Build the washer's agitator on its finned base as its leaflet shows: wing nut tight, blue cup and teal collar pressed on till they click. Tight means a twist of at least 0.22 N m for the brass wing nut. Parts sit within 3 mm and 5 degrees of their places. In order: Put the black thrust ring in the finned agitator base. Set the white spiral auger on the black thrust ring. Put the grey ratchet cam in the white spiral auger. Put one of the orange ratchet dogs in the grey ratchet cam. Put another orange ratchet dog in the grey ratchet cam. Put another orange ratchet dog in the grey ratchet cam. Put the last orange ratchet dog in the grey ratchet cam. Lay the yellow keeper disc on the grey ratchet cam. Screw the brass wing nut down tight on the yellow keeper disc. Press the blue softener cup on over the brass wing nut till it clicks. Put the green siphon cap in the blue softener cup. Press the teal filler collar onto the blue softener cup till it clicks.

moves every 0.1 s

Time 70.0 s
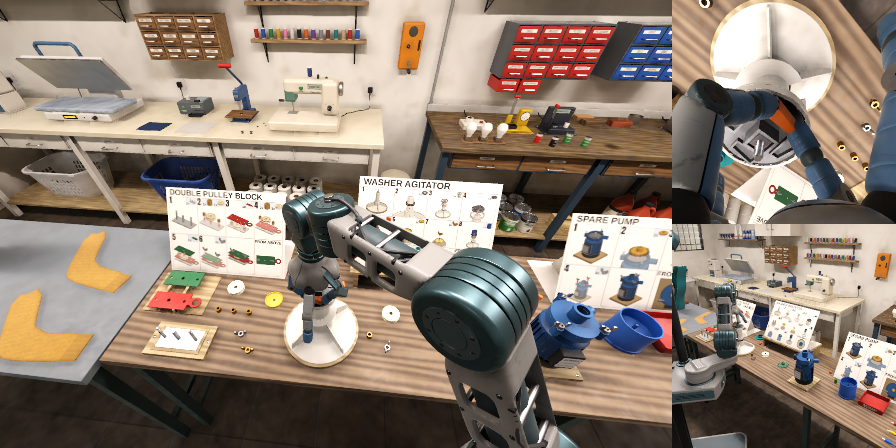C541 R492637342500600501401500513018t500480657i597500656m500517657r400500655e540560290 E545541

hold
R501497500
R501492500
R500487500
R500486499
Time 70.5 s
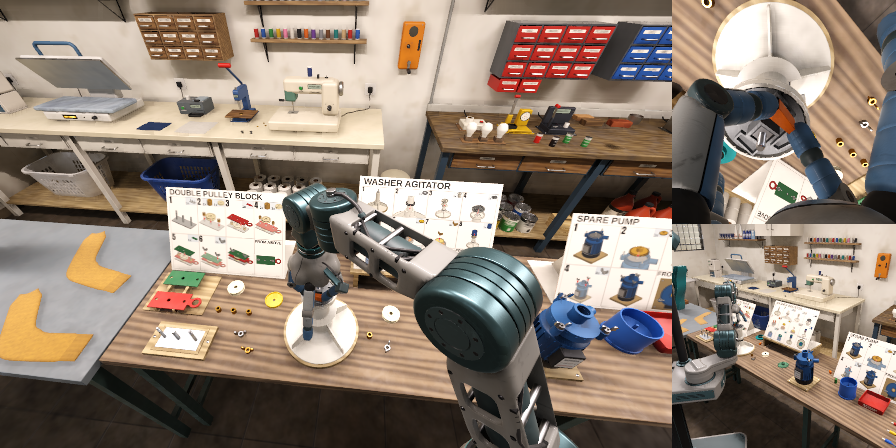C541 R493633342500600500401500513018t500480657i597500656m500517657r400500655e541559289 E545541

R500491499
hold
hold
hold
R502504500499500496500
R502508500499500493500
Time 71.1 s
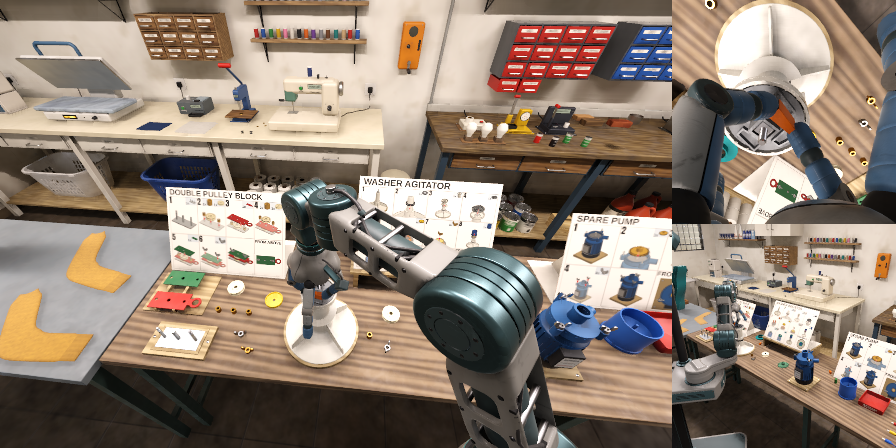C541 R493632342502600500401502513018t500480657i597500656m500517657r400500655e539559289 E545541

R500510500499500491500
R499509499499500491500
R499506498499500494500
R500505498500500497500
R501504499
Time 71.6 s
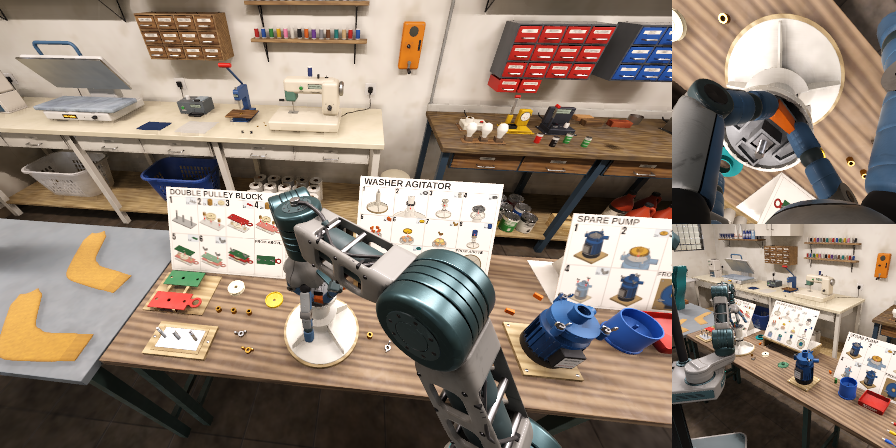C541 R493636342513599498402513513018t500480657i597500656m500517657r400500655e531561290 E545541

R500503500
R498502500
R498502501
R497502501
R496502501500500502500m500482490r501500500
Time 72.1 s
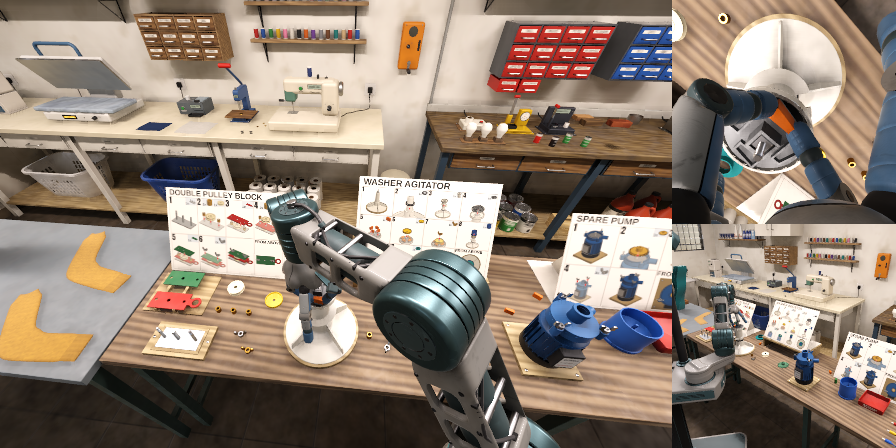C541 R493636342513599498402514513018t500479657i597500656m500516656r400500655e530562290 E545541

R497502501501500503500
R500501501501500504500e516504500
R501501501501500506500r502500501e521503501
R503502500500500507500
R503502500500500507500
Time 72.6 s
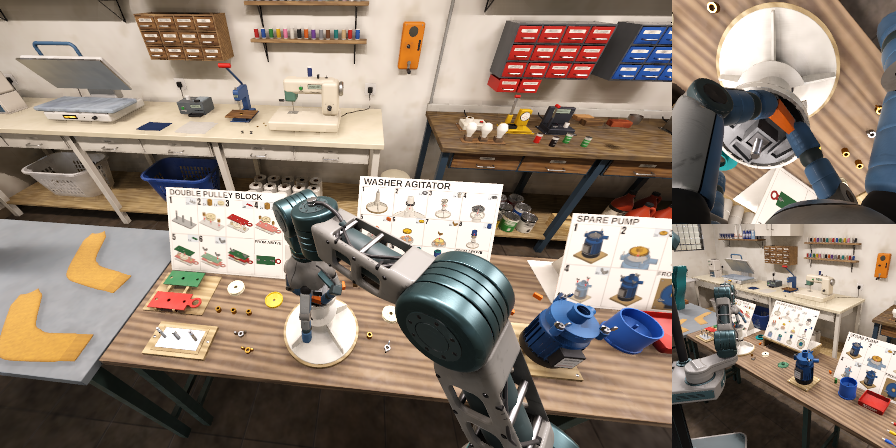C541 R492637342505600500401505513018t500479657i597500656m500516656r402500656e537562290 E545541

R503501499500500506500
hold
hold
hold
hold
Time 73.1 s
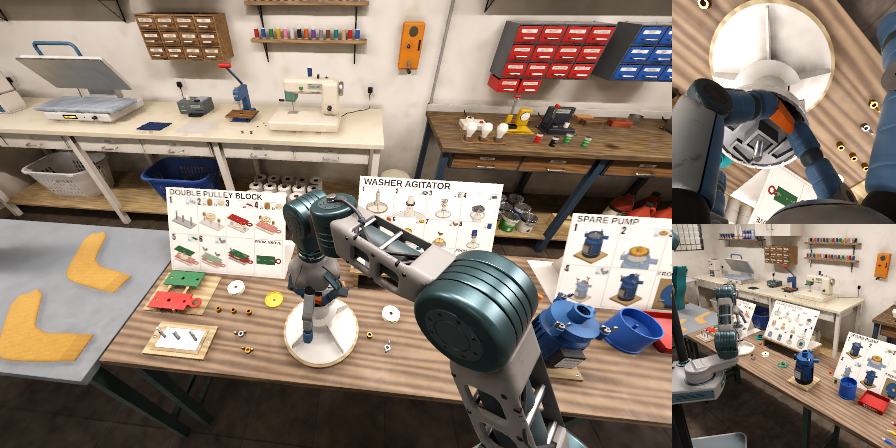C541 R492637342500600500401500513018t500480657i597500656m500517656r403500656e542562290 E545541

Rt500510496m500486493
Rt500503499m500495498
Rt500499500m500501500
R501502500t500497500m500503500
Rt500495500m500505500
Rt500489500i513500493m500512500r487500493
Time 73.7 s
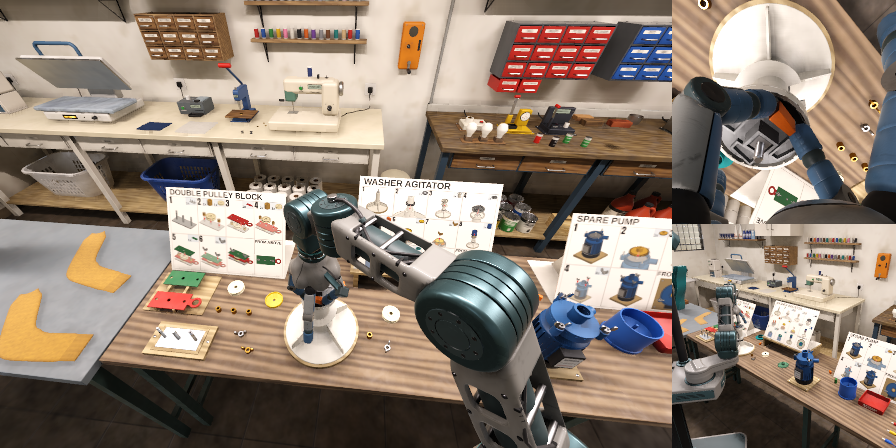C541 R493637342500600500401500513024t500478656i597500656m500521657r403500656e542562290 E545541

Rt500487501i515500492r480500488
Rt500488501i515500491r480500487
Rt500491501i514500490m500507501r486500490
R500501500t500498501i514500489m500504501r489500491
Rt500504499i508500493m500494498r495500496
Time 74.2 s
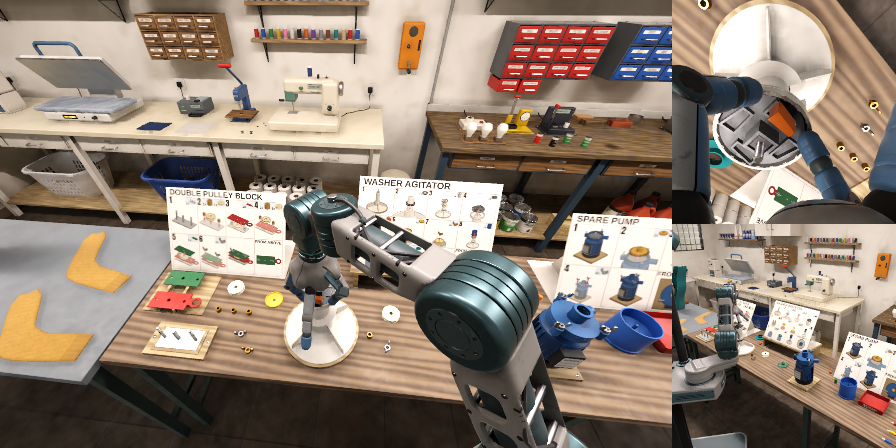C541 R493637342500600500401500513048t500463657i618500643m500530656r380500642e542562290 E545541

Rt500512497i498500501m500485495r501500501
Rt500515495i493500505m500480492r506500505
Ri493500505r507500506
R497499501t500500502i504500497m500512505r496500496
R495498502t500496502i508500494m500509507
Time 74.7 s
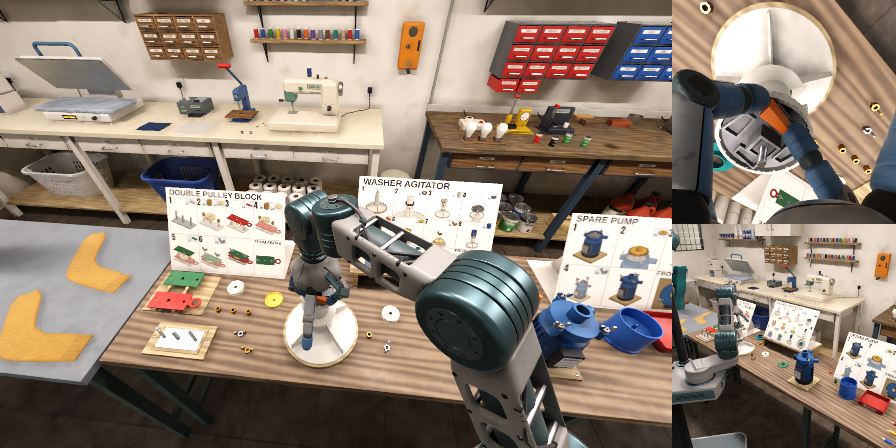C541 R493637342501600499401501513025t500470656i616500644m500514651r382500644e542562290 E545541

R495498501t500502500i507500495m500506504r494500495
R497500501t500510496i497500503m500490496r501500501
Rt500516493i493500506m500483491r506500505
R499500501r507500506
Ri493500505m500492496r507500505
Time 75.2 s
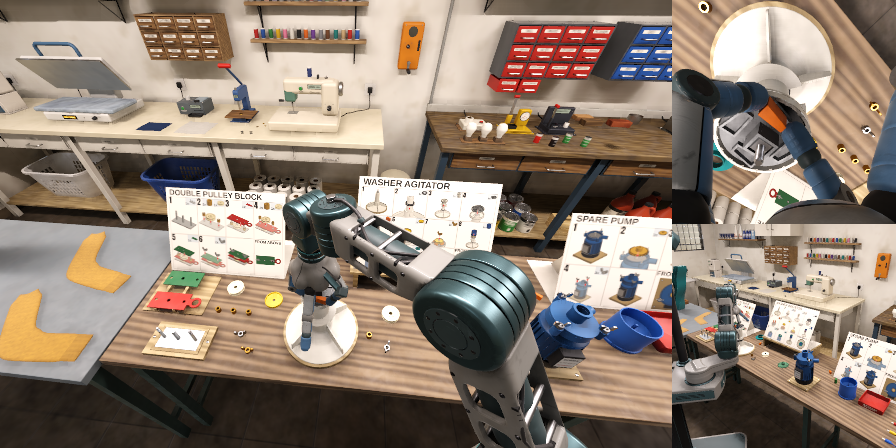C541 R493637342501600499401501514021t500470656i617500644m500510650r382500643e541562291 E545541

Rt500512495i493500505m500497499r507500505
Ri493500505r507500505
Ri493500505r507500505
Ri493500504r507500505
Ri496500503r507500504
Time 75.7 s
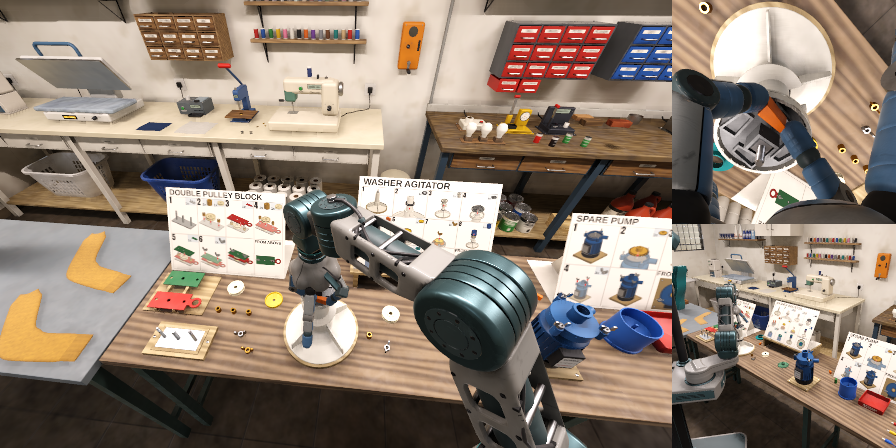C541 R493637342501600499401501514021t500470656i607500651m500510650r392500651e541562290 E545541

hold
Ri497500501
Ri502500499r504500502
R498499502i502500499r504500502
R499499502i499500500r504500502
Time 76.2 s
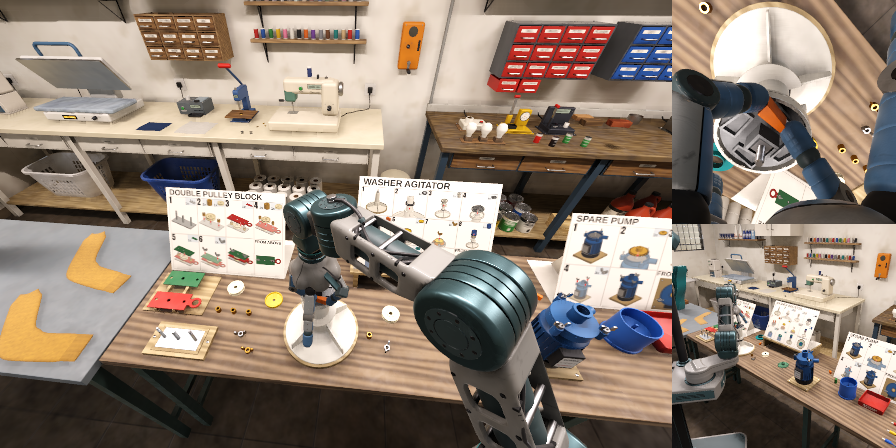C541 R493637342501600499401501514020t500470656i606500652m500510650r399500654e541562290 E545541

R500499502i501500499r503500501
R501498501t500511496r503500501
R502498501i498500501
R502498501t500511496i496500502m500493496
Rm500491496
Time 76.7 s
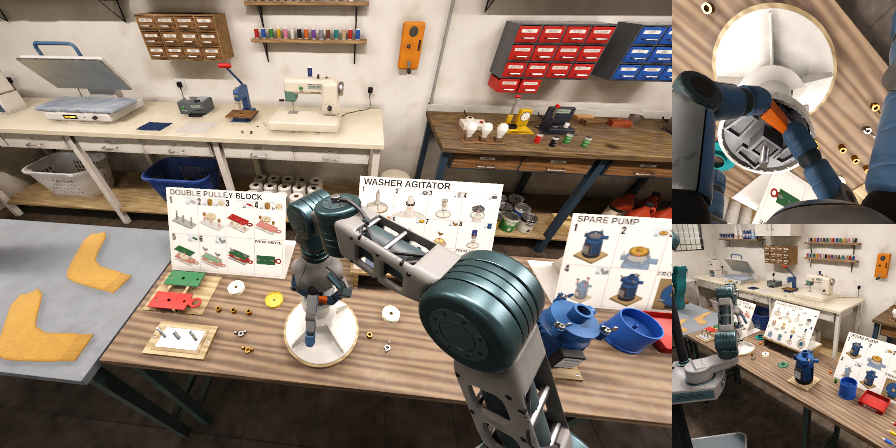C541 R494637342500600500401500513019t500474655i604500653m500512652r403500656e543561290 E545541

R501498501t500506498i496500502m500492496
R501498500t500502500i496500502m500497499r501500501
R501498500t500500501i496500502m500499500
Rt500501500m500498499
Rt500503499i498500501m500497499
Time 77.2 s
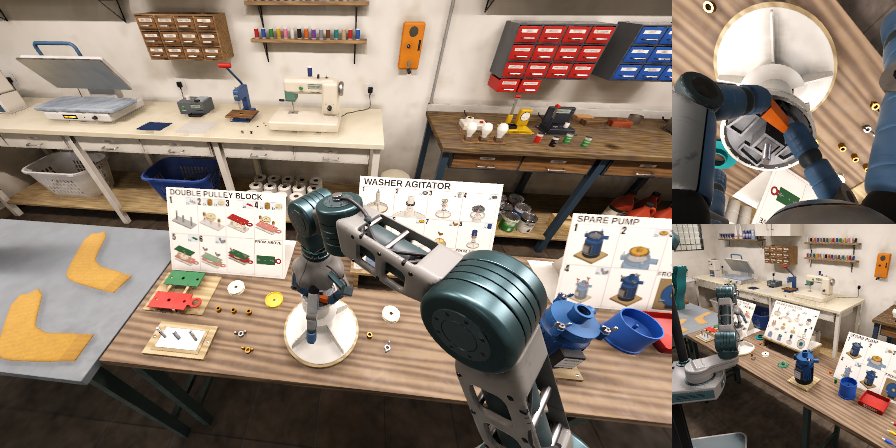C541 R495636342500600500401500513022t500473656i599500655m500513653r403500656e543561290 E545541

Rt500503499i498500501r500500499
hold
R500499500i499500500m500496498
R498498501500500496500r499500500
R495498501500500492500
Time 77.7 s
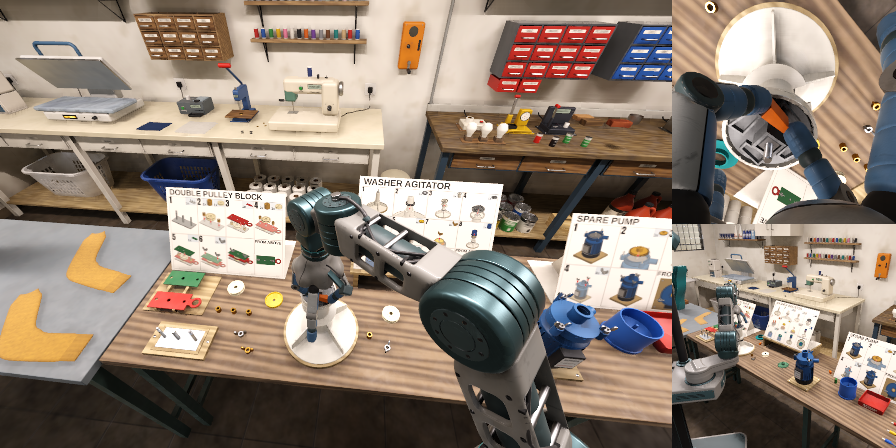C541 R494636342502600500401502513021t500473656i597500656m500513653r403500656e541561290 E545541

R491500502499500491500t500503499m500495497
R491501500499500491500t500505499m500493497
R495502499t500506498m500491495
R497504498500500497500t500508497m500490494
R501505499t500506498m500492496
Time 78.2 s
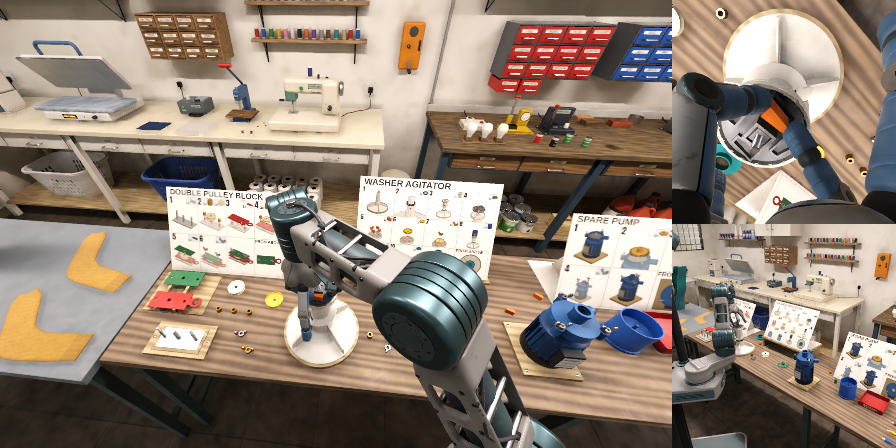C541 R492636343513599498402513513019t500474657i597500656m500512652r403500656e530563291 E545541

R500504499t500502500i499500500m500497499r501500500
R499502499
R498500500t500503499m500496498
R497500501t500504499i501500500m500495498r499500500
R497500501501500502500
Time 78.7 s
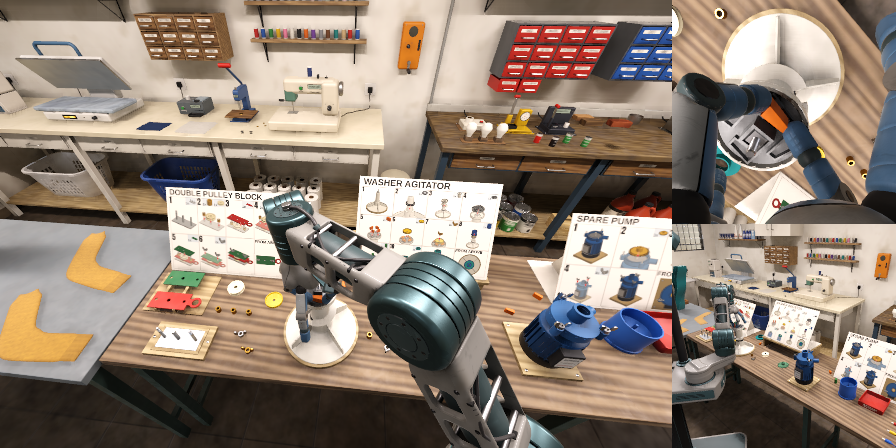C541 R491637342514599498402514513020t500473657i596500656m500512653r403500656e529564291 E545541

R499500500501500504500e513506502
R501500500500500505500t500505498m500494497
R501500501500500506500t500507497m500492495
R501499500501500507500t500508497m500490494
R503499499501500507500t500509497m500488493
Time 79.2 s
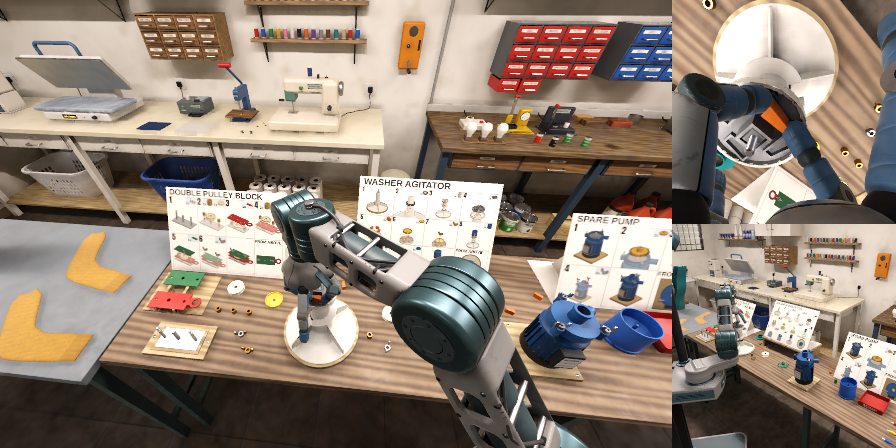C541 R491638343505600500401505513019t500474657i598500656m500512653r402500656e537566291 E545541

R503499499500500506500t500510496m500486492
Rt500512495m500485491
hold
Rt500507497i499500500m500491495r501500500
Rt500503499m500496498
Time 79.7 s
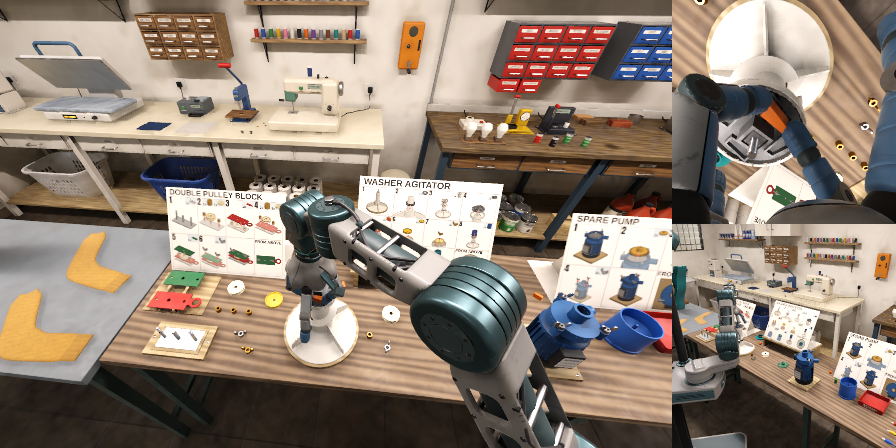C541 R491637342500600500401500513019t500474657i597500656m500511652r403500656e541566291 E545541

Rt500502499m500497499
Rt500501499i501500500m500499499r499500500
Rt500499500m500500499
Rt500497500m500502500
Rt500495500m500504500
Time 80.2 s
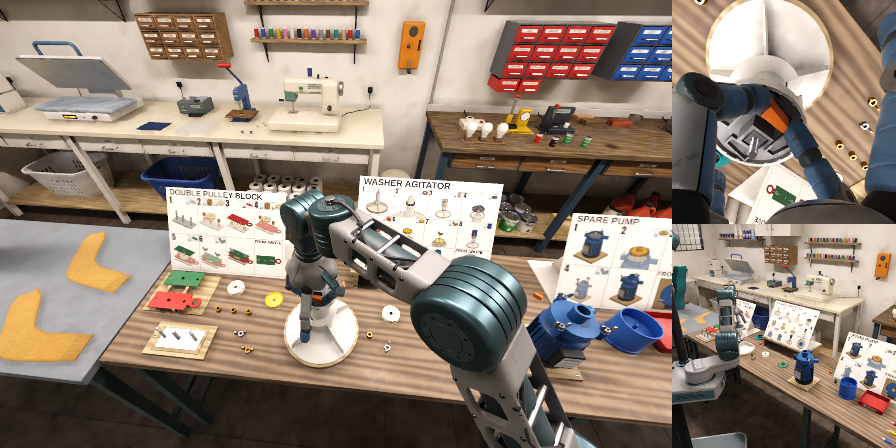C541 R491637343500600500401500513022t500472657i598500656m500513653r402500656e541566291 E545541

Rt500494500i513500493m500514502r487500493
Rt500493500i515500491m500514503r485500491
Rt500493501i515500491m500512503r486500491
Ri514500490m500506502r485500489
R502500499t500498501i513500490m500501501r487500490
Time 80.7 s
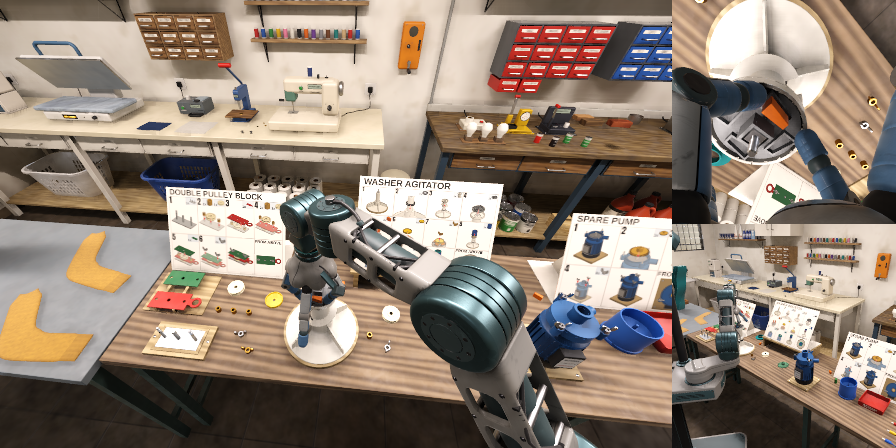C541 R491637343500600500401500513040t500468656i614500646m500527656r386500646e541566291 E545541

Rt500505499i506500495m500493498r494500495
R502499498t500510497i497500502m500485494r502500502
R502497498t500512495i493500505m500482492r507500505
R502494499t500497502i504500496m500509503r496500496
R502492500m500516506
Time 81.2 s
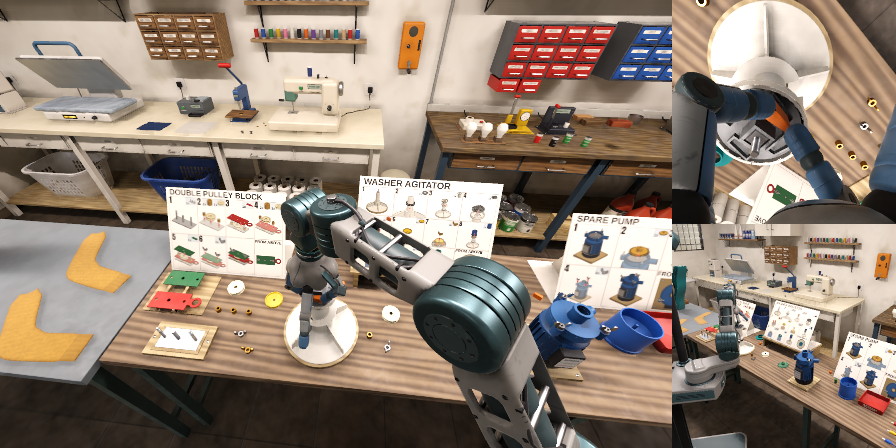C541 R492636342500600500401500513019t500477653i617500644m500515651r383500644e542565291 E545541

Rt500492504i507500495m500518507r493500494
R500498500m500508503
Ri501500499m500502501
hold
R500498500
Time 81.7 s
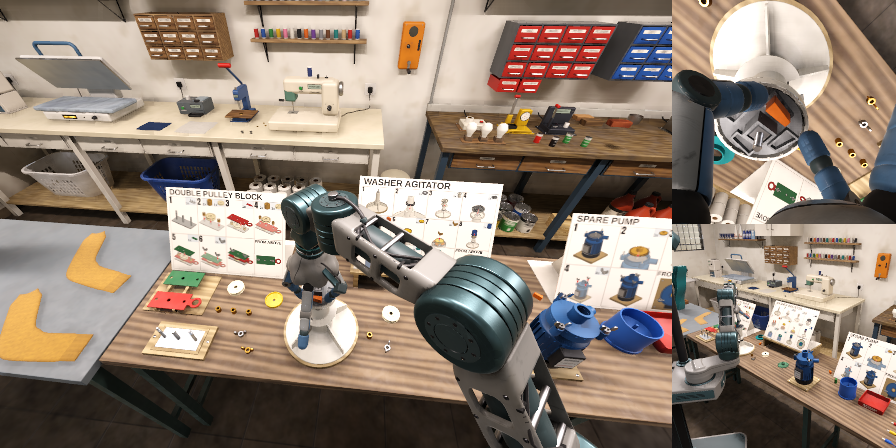C541 R492635342500600500401500513043t500469657i624500638m500531658r376500638e542565291 E545541

R500490500
R500482500
R500476499
R500476499
R500485500
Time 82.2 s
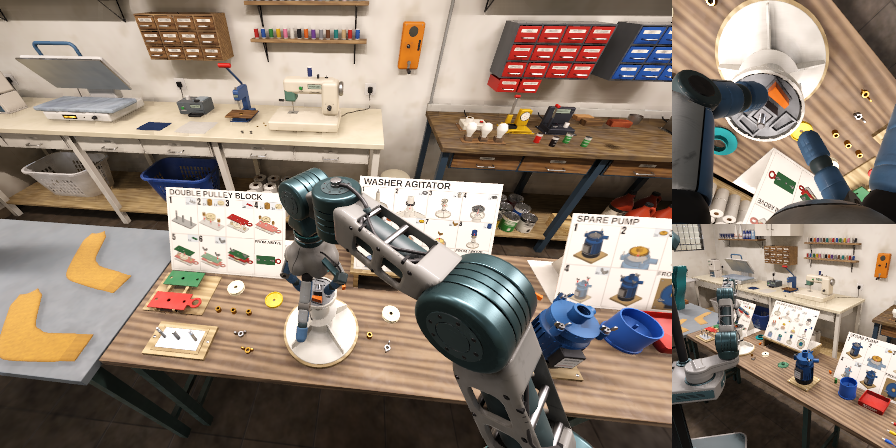C541 R492625342500600500401500513043t500469657i624500638m500531658r376500638e542563290 E545541

R500495500
hold
hold
B501500503
R500500500 B506500512
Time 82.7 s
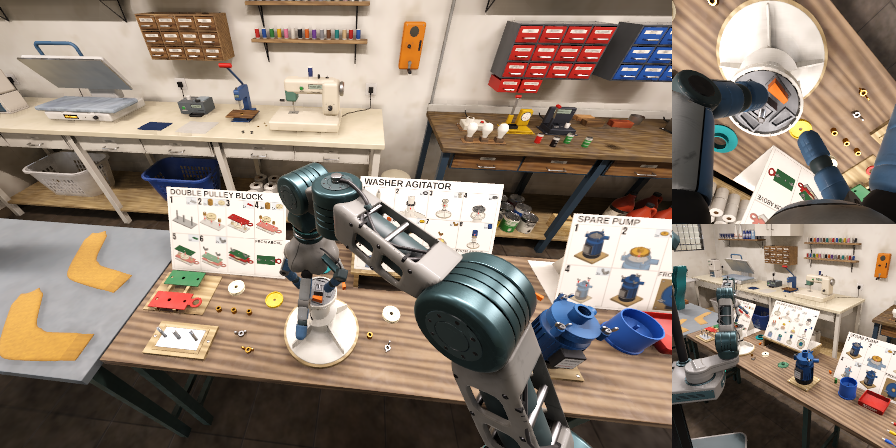C541 R492624342500600500401500513043t500469657i624500638m500531658r376500638e542563290 E545541

B513500525
R500500501 B519501537
R499500500 B524501547
R498500499500499500500 B529501556
B533502563
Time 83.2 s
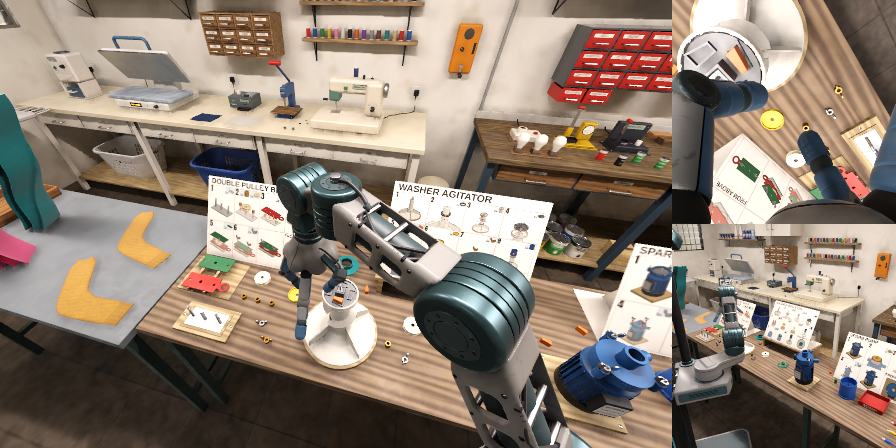C541 R491624342500600500401500512043t500469657i624500638m500531658r376500638e542563289 E545541

B536502570
B538502572
B538503574
B537503574
B536502569
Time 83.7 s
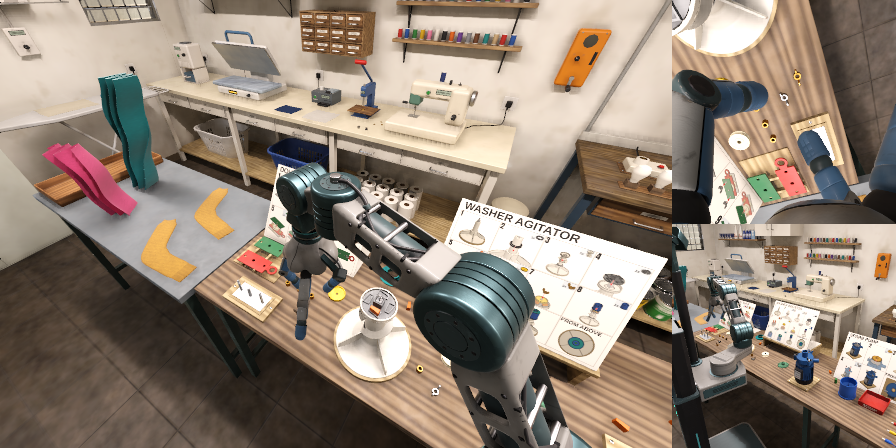C541 R491624342500600500401500512043t500469657i624500638m500531658r376500638e542563289 E545541

B533502561
B529502556
B523501547
B518501534
B512501523
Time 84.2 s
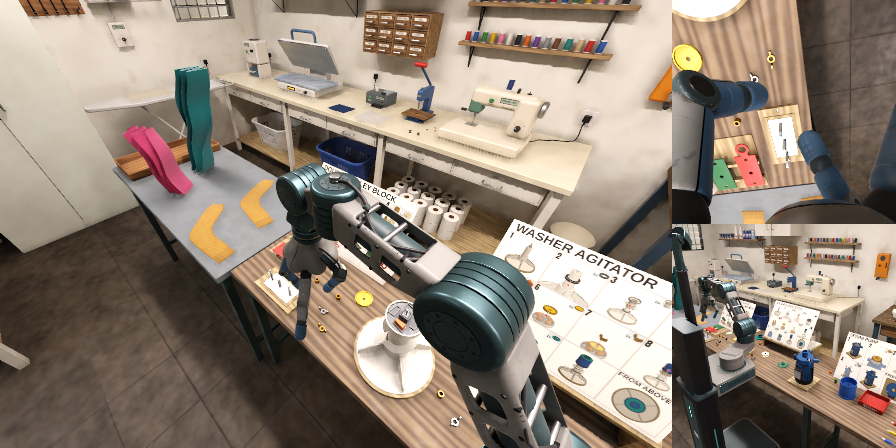C541 R491624342500600500401500512043t500469657i624500638m500531658r376500638e542563290 E545541

R502499500 B505501511
hold
hold
hold
hold
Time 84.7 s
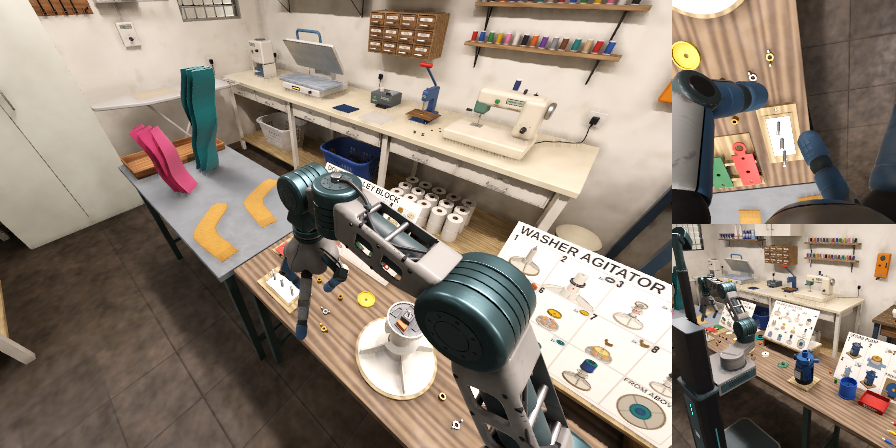C541 R492624342500600500401500512043t500469657i624500638m500531658r376500638e542563290 E545541

R500500500
hold
hold
B500500500 E494501
E474505
E443510
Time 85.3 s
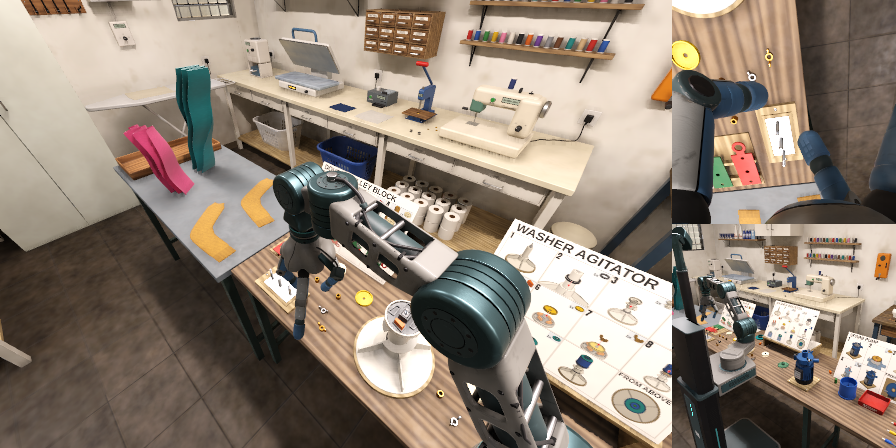C541 R488624342500600500400500509043t500469657i624500638m500531658r376500638e540563292 E543542

E411516
E388520
E382521
E395519
E424513
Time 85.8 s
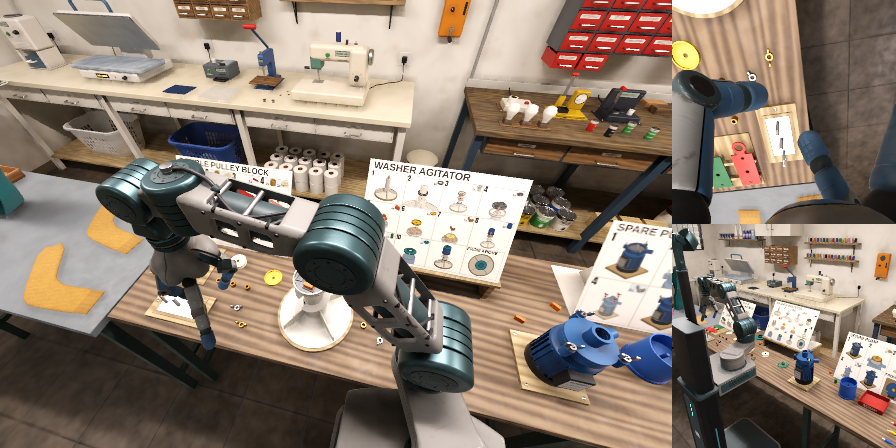C547 R432622318500600500410500456043t500469657i624500638m500531658r376500638e502561302 E511547

hold
hold
hold
hold
hold
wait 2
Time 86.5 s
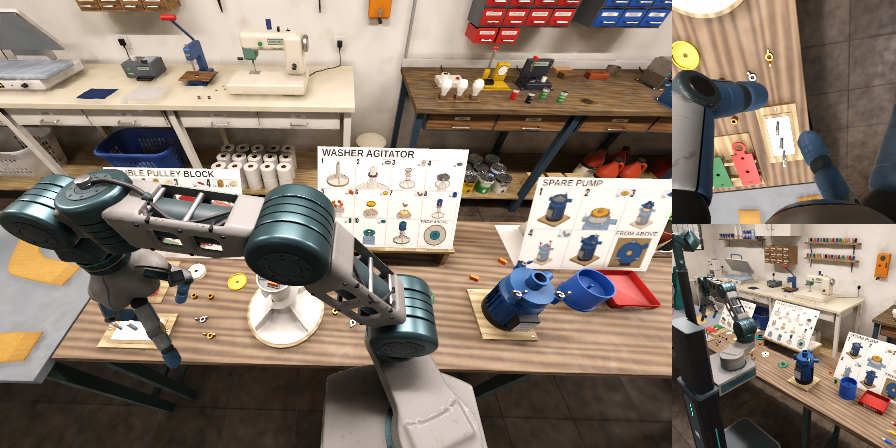C548 R420621307500600500418500443043t500469657i624500638m500531658r376500638e492560301 E503549

R512500513500510500500
R524499527500520501500t500501500m500498499
R534499538500527502500m500499500
R538500541501531502500
R539500543501533501500
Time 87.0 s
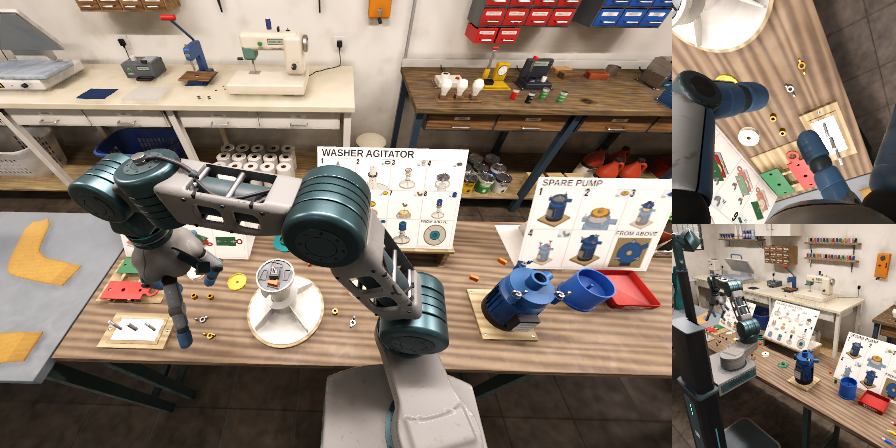C548 R432622321498600501403498477041t500470657i624500638m500530658r376500638e504556306 E503549

R540499544501533501500t500501500m500498500
R540500546501533501500m500499500
R540503546501534501500
R540505546501534500500
R540508546502533500500
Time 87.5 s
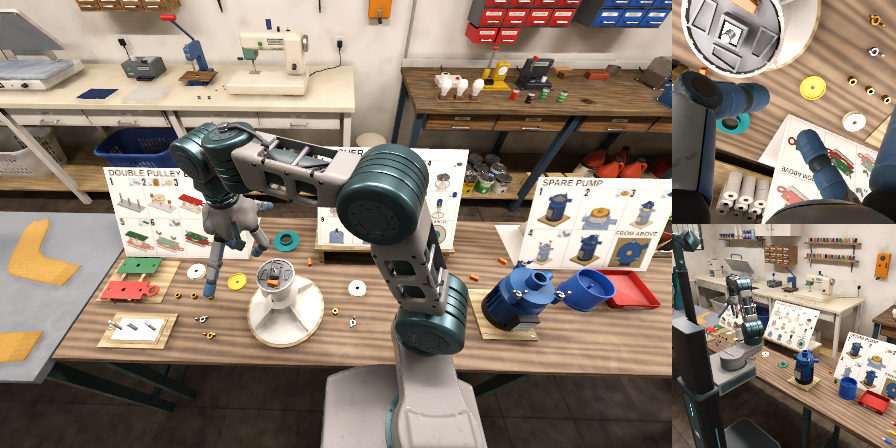C548 R453623345498600504408496538039t500471657i624500638m500529658r376500638e520553312 E503549

R540511544502533500500
R540515542502533500500
R537524538502533500500
R532533534502533500500
R524543527502533499500e501512515
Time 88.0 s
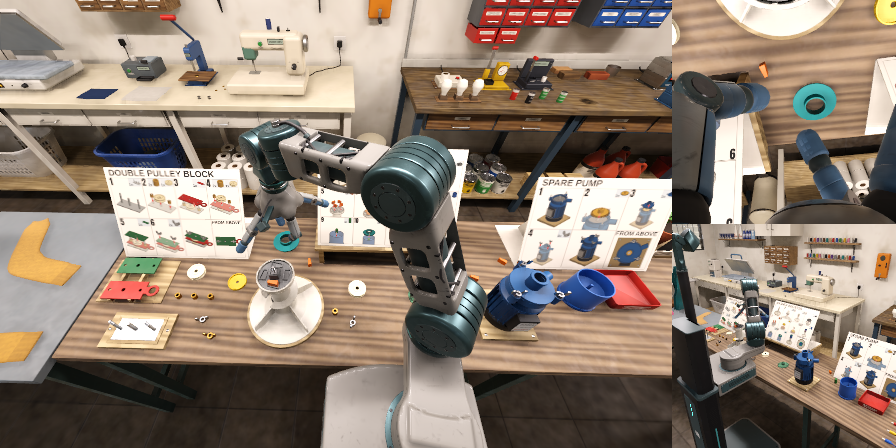C548 R473634367501600507447494584039t500471657i624500638m500529658r376500638e528554318 E503549

R517550520502533499500
R509554512502533499500
R503554506502531500500
R499549503502525500500
R499540501501519500500
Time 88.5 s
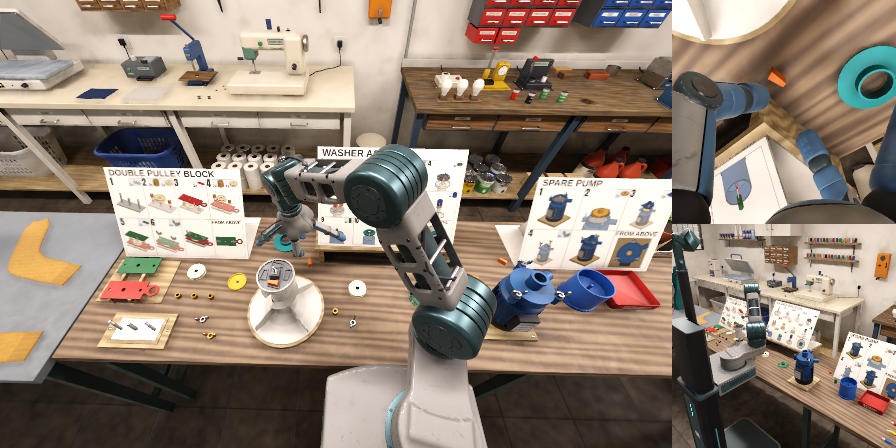C548 R478661373508599508501492600039t500471657i624500638m500529658r376500638e522563326 E503549

R498530500501511500500
R498522500
R499512499
R500504499500499500500
hold
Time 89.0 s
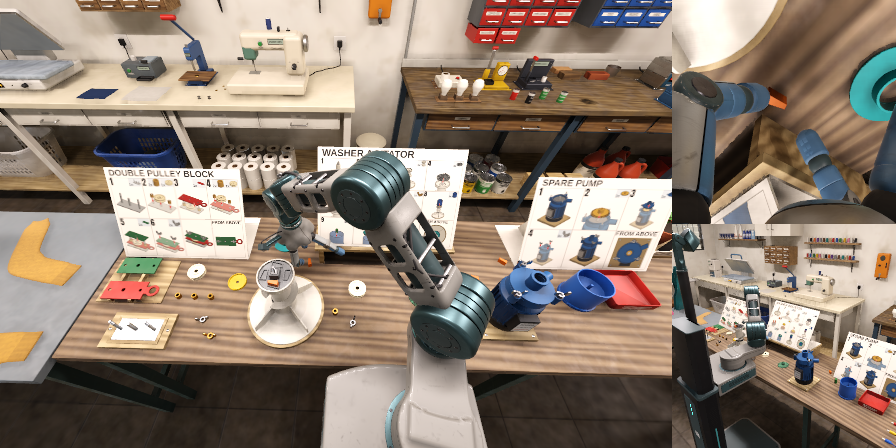C548 R478671373509599508511492599039t500471657i624500638m500529658r376500638e518567329 E503549

hold
R503506501500500500500
R506513502500501500500
R509518503500502500500
R509519503
